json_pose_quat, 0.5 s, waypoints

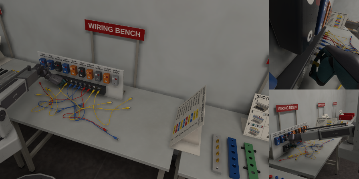R 692 285 52, 43 14 -89, 32 -95 0, 0, tips 17 37 103, 19 59 104, 7 32 70, -8 28 64, -17 31 57. Base. Camera -146 -984 1047, 68 44 -58, 58 -81 6
{"arm": {"position": [0.692, 0.285, 0.052], "rotation": [0.037, -0.960, -0.155, -0.231], "gripper": 0.000, "thumb": [0.017, 0.037, 0.103], "index": [0.019, 0.059, 0.104], "middle": [0.007, 0.032, 0.070], "ring": [-0.008, 0.028, 0.064], "little": [-0.017, 0.031, 0.057]}, "base": [0.000, 0.000, 0.000]}

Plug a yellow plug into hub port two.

{"arm": {"position": [0.689, 0.286, 0.051], "rotation": [0.037, -0.960, -0.158, -0.229], "thumb": [0.019, 0.051, 0.095], "index": [0.022, 0.044, 0.094], "middle": [0.007, 0.033, 0.070], "ring": [-0.008, 0.028, 0.063], "little": [-0.016, 0.031, 0.057]}}
